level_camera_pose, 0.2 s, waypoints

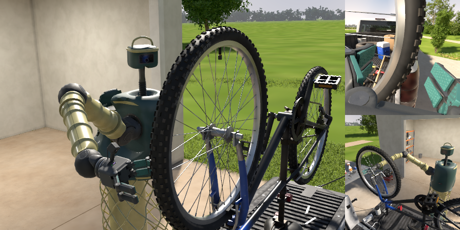R -75 413 887, 80 0 -60, -58 26 -77, 100. Camera 1037, -1 25 97, 100 2 0
R481603472580500440442526423100

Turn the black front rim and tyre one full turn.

R486603468580500440442526423095
